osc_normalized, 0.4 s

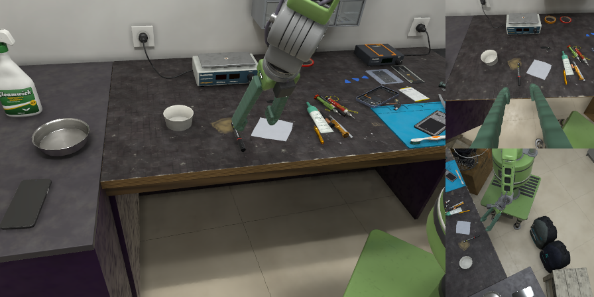R 631 2 162, 36 -36 -86, -64 -77 6, 61. Camera 314 648 632, 42 -66 -62, -83 -56 4

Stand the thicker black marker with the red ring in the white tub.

[0.334, -0.338, -0.318, 0.094, -0.006, -0.110, 0.09]
